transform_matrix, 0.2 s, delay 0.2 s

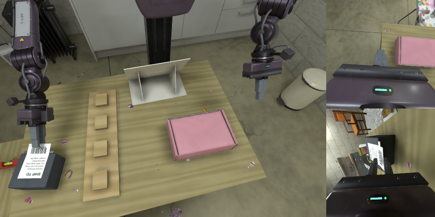R 605 -575 93, 80 -18 -58, -56 12 -82, 18. L 637 210 177, 64 -1 -77, -2 -100 -1, 0. Base. Camera 889 -203 668, -49 12 -86, 22 97 1
right matrix: -0.217 -0.563 0.798 0.605 -0.976 0.124 -0.178 -0.575 0.002 -0.817 -0.576 0.093; gripper: 0.018
left matrix: 0.765 -0.021 0.644 0.637 -0.021 -1.000 -0.008 0.210 0.644 -0.007 -0.765 0.177; gripper: 0.000
base: 0.000 0.000 0.000

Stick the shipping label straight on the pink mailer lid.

right matrix: -0.218 -0.558 0.801 0.607 -0.976 0.123 -0.180 -0.574 0.002 -0.821 -0.571 0.096; gripper: 0.000
left matrix: 0.766 -0.021 0.643 0.638 -0.021 -1.000 -0.008 0.210 0.643 -0.007 -0.766 0.176
